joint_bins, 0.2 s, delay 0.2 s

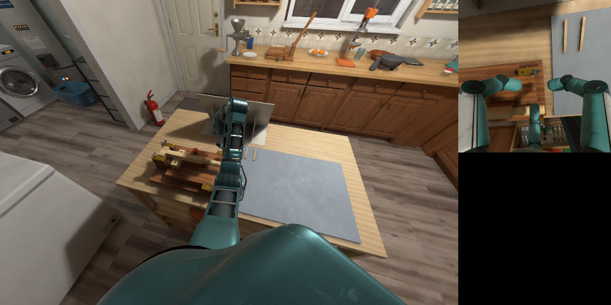R joints 52 49 84 28 -99 147, 462 -405 165, 3 -3 -100, -99 11 -3, 48, tips 0 -33 139, 28 16 140, -28 16 140. Torso joints 664. Base. Head -45 50. Camera 85 -55 694, 45 -45 -77, -71 -71 0

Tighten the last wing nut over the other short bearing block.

129 128 166 132 118 135 110 128 127 128 128 128 128 128 128 128 128 128 128 128 128 128
